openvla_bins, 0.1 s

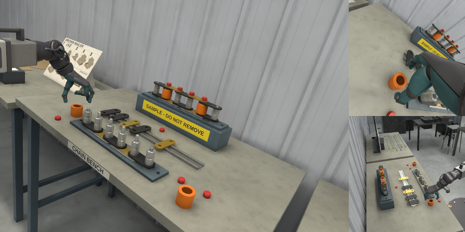R -416 -71 1055, -21 92 35, 79 -5 61, 81, tips 15 -1 122, 24 95 122, 6 96 123, -9 31 78, -18 32 70. Base. Camera 1311, 21 -91 -35

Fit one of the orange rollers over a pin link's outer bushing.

126 136 131 128 128 128 198 128 131 127 128 125 128 128 125 127 128 128 128 128 128 128 128 128 128
